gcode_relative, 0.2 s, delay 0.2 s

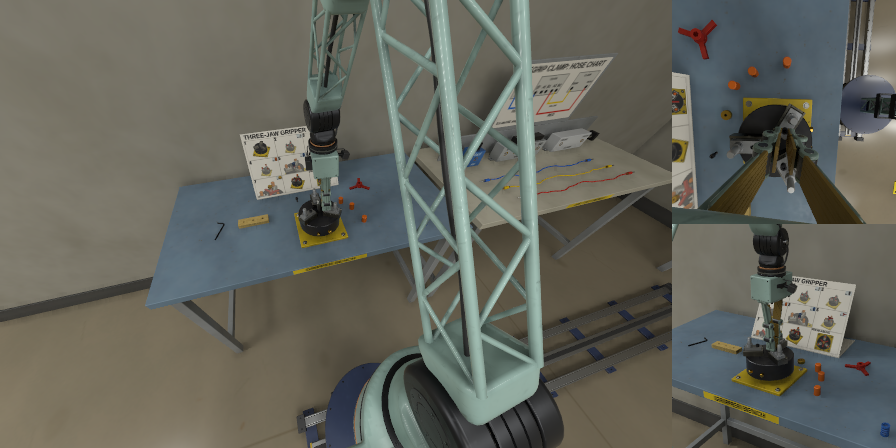R 689 61 145, 0 0 -100, -100 9 0, 11. Camera 56 190 745, 65 -17 -74, -26 -97 0

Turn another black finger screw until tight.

G91 G1 X2.8 Y-1.6 Z-0.1 A-0.1 B-0.2 C-17.6 S0.3
